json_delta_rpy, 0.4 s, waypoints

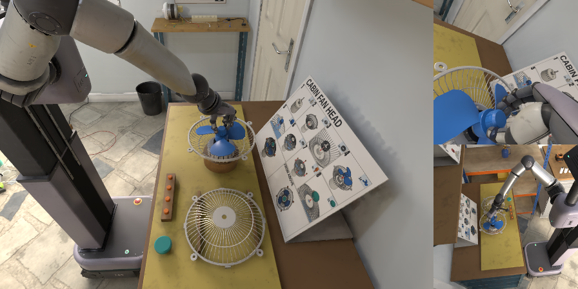R 534 -98 161, 0 0 -100, 84 55 0, 27, tips 12 18 104, 19 58 106, 6 58 105, -8 36 46. Base. Camera 484 -657 630, 4 72 -69, 100 -5 1

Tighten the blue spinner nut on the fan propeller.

{"arm": {"position": {"x": 1.1, "y": -2.4, "z": -0.3}, "rotation": {"roll": -0.3, "pitch": 0.0, "yaw": 50.1}, "grip": 0.46, "thumb": {"thumb_x": 0.3, "thumb_y": -3.7, "thumb_z": 0.0}, "index": {"index_x": 0.2, "index_y": 5.5, "index_z": 0.0}, "middle": {"middle_x": 0.0, "middle_y": 6.1, "middle_z": 0.0}, "ring": {"ring_x": 0.0, "ring_y": -1.1, "ring_z": 7.1}}, "base": {"forward": 0.1, "left": 0.0, "turn_left": 0.0}}
